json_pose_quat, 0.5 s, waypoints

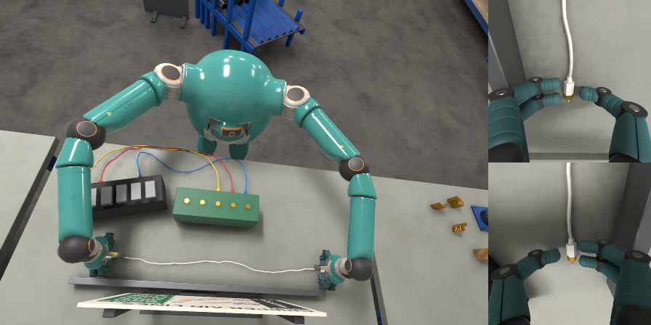R 638 -349 16, 0 0 -100, 100 0 0, 23, tips 0 -21 130, 12 19 131, -12 20 131. L 638 408 16, 0 0 -100, -100 4 0, 23, tips 0 21 130, 12 -19 131, -12 -19 130. Base. Camera 692 -39 924, -45 13 -88, -5 98 17
{"right": {"position": [0.638, -0.349, 0.016], "rotation": [0.000, -0.706, -0.708, 0.002], "gripper": 0.023, "thumb": [0.000, -0.021, 0.130], "index": [0.012, 0.019, 0.131], "middle": [-0.012, 0.020, 0.131]}, "left": {"position": [0.638, 0.408, 0.016], "rotation": [0.001, 0.693, -0.721, 0.000], "gripper": 0.023, "thumb": [0.000, 0.021, 0.130], "index": [0.012, -0.019, 0.131], "middle": [-0.012, -0.019, 0.130]}, "base": [0.000, 0.000, 0.000]}

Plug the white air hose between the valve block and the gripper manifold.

{"right": {"position": [0.639, -0.350, -0.002], "rotation": [0.000, -0.707, -0.707, 0.000], "gripper": 0.024, "thumb": [0.000, -0.021, 0.129]}, "left": {"position": [0.638, 0.409, -0.001], "rotation": [0.001, 0.693, -0.721, 0.001]}}
